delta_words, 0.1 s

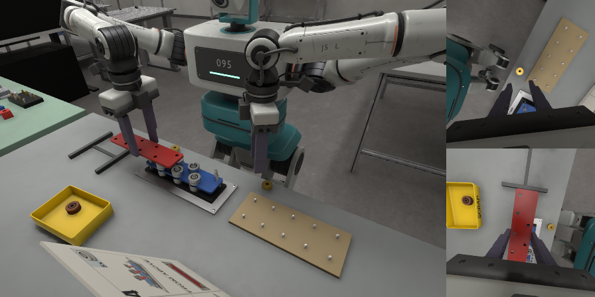R -226 388 553, -1 100 1, 55 0 83, 56. L 64 396 480, -1 100 0, 5 0 -100, 46. Base. Camera 492, -3 60 80, 100 5 0

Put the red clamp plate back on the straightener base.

R right 47 up 1 near 17 tipaway 0 close 10 L right 24 down 25 ccw 20 tipright 1 B500500500
